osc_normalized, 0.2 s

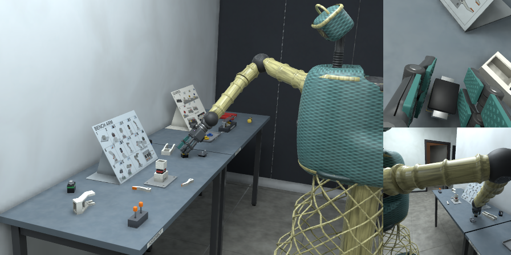R 816 -126 51, 53 49 -69, 68 -73 1, 39. Base. Camera 97 2040 764, 29 -92 -25, -95 -31 3

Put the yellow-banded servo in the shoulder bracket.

[0.000, 0.000, 0.000, 0.000, 0.000, 0.000, 1.00, 0.000, 0.000, 0.000]
